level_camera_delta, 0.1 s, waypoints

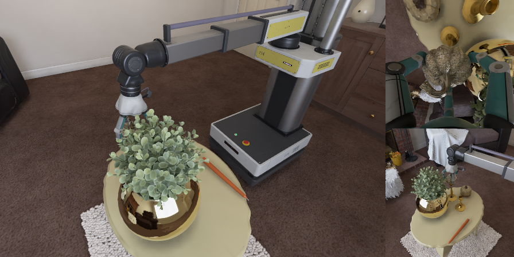R -183 476 542, -7 99 -10, 56 -4 -83, 86, tips 0 -57 146, 43 22 146, -43 21 146. Camera 1198, 3 64 77, 100 -5 0

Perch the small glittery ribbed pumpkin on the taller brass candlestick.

R500501500500500500519t500489503i511507503m486510503
